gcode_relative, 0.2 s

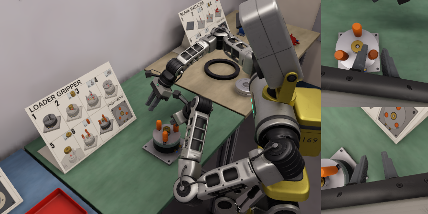R 500 -196 126, 49 26 -83, 46 -89 0, 30. L 374 -92 148, 45 -44 -78, -70 -71 0, 29. Base. Camera 306 822 990, 11 -76 -64, -99 -13 -1

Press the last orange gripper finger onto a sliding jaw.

T2 G91 G1 X-5.8 Y4.5 Z28.9
